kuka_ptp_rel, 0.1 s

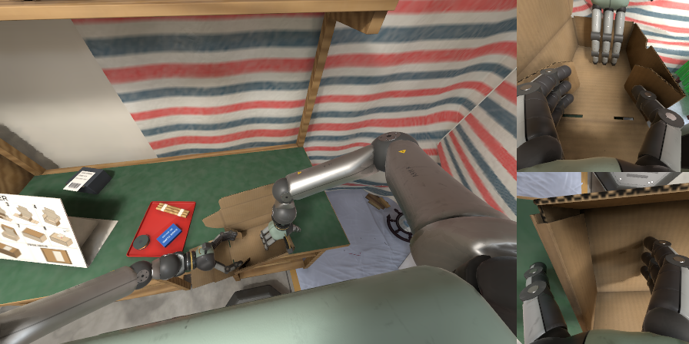R joints 77 31 -117 114 -65 -24 72, 362 -142 762, 0 -3 -100, -15 99 -3, 126, tips 0 -90 137, 23 63 148, 0 63 148, -23 65 146. L joints 22 55 -81 103 -7 22 117, 337 41 784, 15 -94 -31, -99 -15 0, 87, tips 0 52 145, 23 -51 147, 0 -53 147, -23 -52 147. Torso joints 767. Base. Head -10 50. Camera 128 -12 1490, 63 -11 -77, -17 -99 0

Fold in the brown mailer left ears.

R: GRIP(119.9)
L: PTP_REL {A1 0.00, A2 -0.43, A3 0.02, A4 -0.10, A5 -0.05, A6 -0.33, A7 -0.02}
L: GRIP(100.0)
L: SET_thumb({thumb_x 0.0, thumb_y 3.6, thumb_z 0.0})
L: SET_index({index_x 0.0, index_y -3.2, index_z 0.0})
L: SET_middle({middle_x 0.0, middle_y -2.5, middle_z 0.0})
L: SET_ring({ring_x 0.0, ring_y -3.7, ring_z 0.0})
